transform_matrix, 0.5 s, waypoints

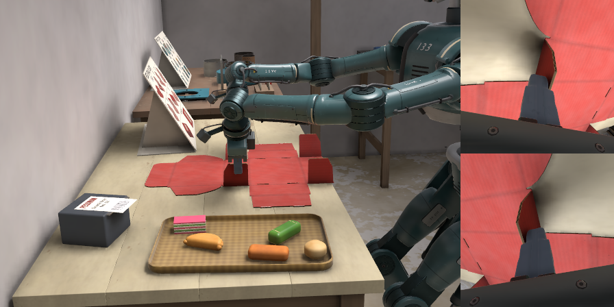R 611 -141 62, 0 42 -91, 0 -91 -42, 0. L 615 145 61, 0 -42 -91, 0 -91 42, 0. Base. Camera 604 1553 538, 2 -96 -30, -100 -1 -4
right matrix: 1.000 0.003 0.001 0.611 0.002 -0.907 0.422 -0.141 0.002 -0.422 -0.907 0.062; gripper: 0.000
left matrix: 1.000 0.003 0.001 0.615 0.003 -0.908 -0.419 0.145 -0.001 0.419 -0.908 0.061; gripper: 0.000
base: 0.000 0.000 0.000

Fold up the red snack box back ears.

right matrix: 1.000 0.001 0.003 0.613 0.000 -0.909 0.416 -0.076 0.003 -0.416 -0.909 0.029
left matrix: 1.000 0.005 0.000 0.614 0.004 -0.910 -0.415 0.080 -0.002 0.415 -0.910 0.029; gripper: 0.001
base: -0.001 0.000 0.000
